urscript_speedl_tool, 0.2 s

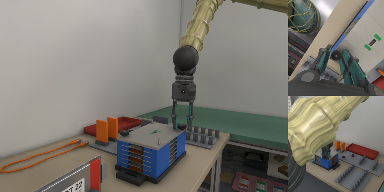R 144 183 686, 0 100 0, -98 0 19, 34. Base. Camera 1130, 0 13 99, 100 -3 0

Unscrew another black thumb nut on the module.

speedl(in_tool([0.006, -0.016, 0.002, 0.00, 0.00, 0.00]), a=5)
rq_move(165)
set_base([0.000, 0.000, 0.00])
